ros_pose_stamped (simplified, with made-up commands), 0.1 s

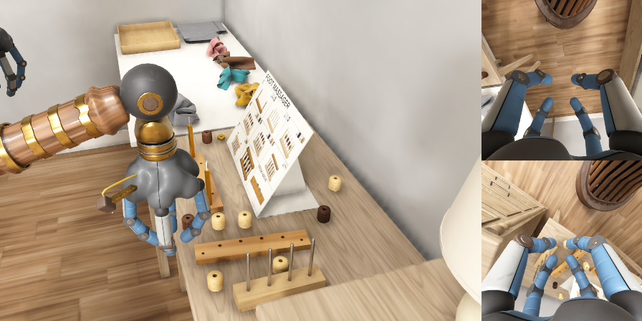R 357 -404 285, 0 0 -100, 57 82 0, 35, tips 0 -29 178, 26 0 178, 0 26 178, -26 0 178. L 308 408 314, 0 0 -100, -98 -21 0, 59, tips 0 39 179, 39 0 179, 0 -39 179, -39 0 179. Base. Camera 88 -930 836, 53 64 -56, 76 -65 -2
right_pose: {position: {x: 0.3566, y: -0.4044, z: 0.2848}, orientation: {x: 0.297, y: 0.955, z: -0.001, w: 0.002}}
right_gripper: {position: 0.0346}
right_thumb: {thumb_x: 0.0000, thumb_y: -0.0287, thumb_z: 0.1785}
right_index: {index_x: 0.0256, index_y: -0.0001, index_z: 0.1784}
right_middle: {middle_x: 0.0000, middle_y: 0.0256, middle_z: 0.1784}
right_ring: {ring_x: -0.0256, ring_y: -0.0001, ring_z: 0.1784}
left_pose: {position: {x: 0.3078, y: 0.4077, z: 0.3137}, orientation: {x: 0.779, y: -0.628, z: 0.000, w: 0.002}}
left_gripper: {position: 0.0587}
left_thumb: {thumb_x: 0.0000, thumb_y: 0.0391, thumb_z: 0.1788}
left_index: {index_x: 0.0386, index_y: 0.0000, index_z: 0.1790}
left_middle: {middle_x: 0.0000, middle_y: -0.0392, middle_z: 0.1789}
left_ring: {ring_x: -0.0389, ring_y: 0.0000, ring_z: 0.1789}
base: {forward: 0.0000, left: 0.0000, turn_left: 0.000}

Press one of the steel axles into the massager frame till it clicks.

right_pose: {position: {x: 0.3553, y: -0.4055, z: 0.2848}, orientation: {x: 0.297, y: 0.955, z: -0.001, w: 0.002}}
right_gripper: {position: 0.0280}
right_thumb: {thumb_x: 0.0000, thumb_y: -0.0267, thumb_z: 0.1785}
right_index: {index_x: 0.0266, index_y: -0.0001, index_z: 0.1784}
right_middle: {middle_x: 0.0000, middle_y: 0.0266, middle_z: 0.1784}
right_ring: {ring_x: -0.0266, ring_y: -0.0001, ring_z: 0.1784}
left_pose: {position: {x: 0.3066, y: 0.4067, z: 0.3150}, orientation: {x: 0.779, y: -0.628, z: 0.000, w: 0.002}}
left_gripper: {position: 0.0589}
left_thumb: {thumb_x: 0.0000, thumb_y: 0.0390, thumb_z: 0.1795}
left_index: {index_x: 0.0388, index_y: 0.0000, index_z: 0.1793}
left_middle: {middle_x: 0.0000, middle_y: -0.0389, middle_z: 0.1783}
left_ring: {ring_x: -0.0387, ring_y: 0.0000, ring_z: 0.1783}
